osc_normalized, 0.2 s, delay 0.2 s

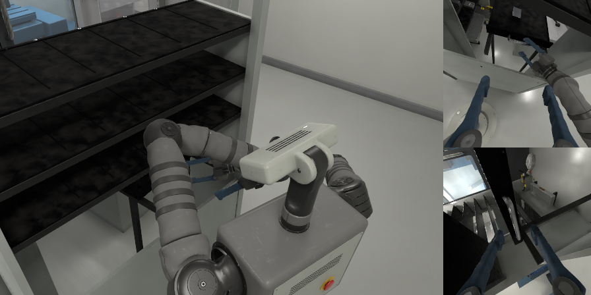R 637 -80 920, 54 79 -29, -31 -13 -94, 63. L 388 -113 1058, 65 8 -75, 31 -94 16, 124. Camera -303 462 1925, 62 -47 -62, -56 -83 6

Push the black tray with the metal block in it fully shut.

[-0.112, -0.165, 0.051, 0.000, 0.000, 0.000, -0.95, 0.000, 0.000, 0.000, 0.000, 0.000, 0.000, -1.00]
